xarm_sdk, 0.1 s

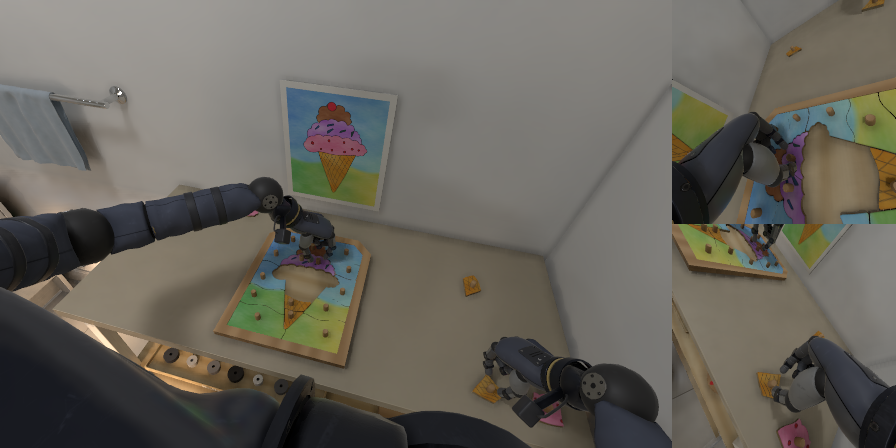R 377 -412 47, 0 -1 -100, 87 50 -1, 12, tips 15 27 124, 15 66 126, 6 43 74, -10 41 66, -21 39 59. L 578 -18 42, -1 -2 -100, -49 87 -1, 12, tips 15 -28 125, 15 -66 125, 6 -43 74, -10 -40 66, -21 -39 59. Base. Camera 62 -170 656, 71 16 -68, 25 -97 4
right.set_servo_cartesian([377.2, -412.4, 47.2, -179.7, 0.3, 120.0])
right.set_gripper_position(106)
right.move_thumb(14.5, 27.5, 124.3)
right.move_index(14.9, 65.8, 125.7)
right.move_middle(6.2, 43.2, 73.9)
right.move_ring(-10.2, 40.6, 65.7)
right.move_little(-20.9, 39.2, 59.3)
left.set_servo_cartesian([578.1, -17.8, 42.4, -179.5, -1.0, -150.9])
left.set_gripper_position(103)
left.move_thumb(14.9, -27.9, 124.8)
left.move_index(14.9, -65.8, 125.5)
left.move_middle(6.3, -43.4, 74.0)
left.move_ring(-10.2, -40.5, 65.7)
left.move_little(-21.2, -38.8, 59.3)
base.move(0.0, 0.0, 0.0)

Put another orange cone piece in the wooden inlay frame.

right.set_servo_cartesian([377.1, -412.3, 47.3, -179.7, 0.3, 120.0])
right.set_gripper_position(109)
right.move_thumb(14.1, 27.0, 124.3)
right.move_index(14.7, 65.4, 125.6)
right.move_middle(6.1, 43.3, 74.1)
right.move_little(-20.7, 39.2, 59.1)
left.set_servo_cartesian([580.4, -7.9, 68.2, -179.5, -1.0, -149.4])
left.set_gripper_position(102)
left.move_thumb(14.8, -28.0, 124.8)
left.move_index(14.8, -66.2, 125.4)
left.move_middle(6.2, -43.6, 74.2)
left.move_ring(-10.2, -40.6, 65.2)
left.move_little(-20.7, -39.1, 58.7)
